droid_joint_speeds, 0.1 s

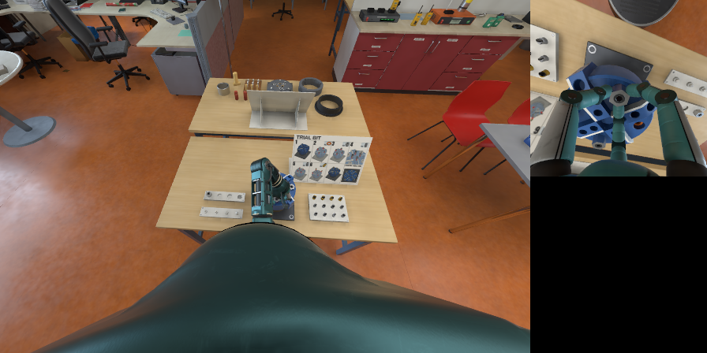R joints 4 16 88 -41 -111 -87, 444 -95 196, 0 0 -100, 34 94 0, 24, tips 0 -20 152, 19 11 152, -17 10 152. Torso joints 843. Camera 99 -8 963, 52 -5 -85, -9 -100 0

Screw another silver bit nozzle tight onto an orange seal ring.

[-0.01, -0.01, 0.05, -0.03, -0.02, -0.04, 0.93, 0.000, -0.050, 0.024, 0.059, 0.034, 0.035, -0.064, 0.035, 0.040, 0.000]
